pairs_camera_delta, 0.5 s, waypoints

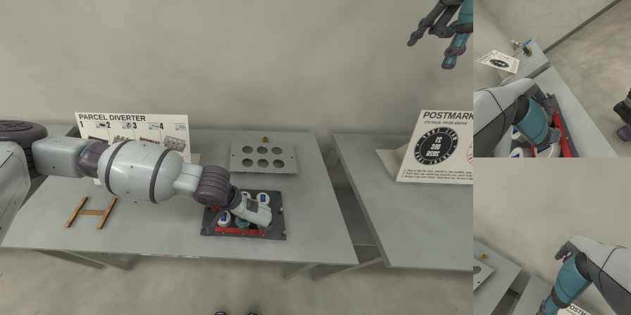R 492 -276 453, 0 64 77, 4 -77 64, 85, tips 21 -14 152, 22 129 153, 8 54 93. L 57 235 595, 1 65 76, -100 -3 4, 19, tips 21 -30 153, 23 -85 155, 9 -55 89. Base. Head 3 50. Camera 661, 0 -64 -77

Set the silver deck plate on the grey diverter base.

R: position x=+0 y=+0 z=+0 grip=-1 thumb thumb_x=+0 thumb_y=+0 thumb_z=+0 index index_x=+0 index_y=+0 index_z=+0 middle middle_x=+0 middle_y=+0 middle_z=+0 | L: position x=-1 y=-52 z=-64 rotation rx=+0.4 ry=-0.4 rz=+0.4 grip=-2 thumb thumb_x=+0 thumb_y=-1 thumb_z=+0 index index_x=+0 index_y=+1 index_z=-1 middle middle_x=+0 middle_y=+1 middle_z=+4 | base forward=+0 left=+0 turn_left=+0.0
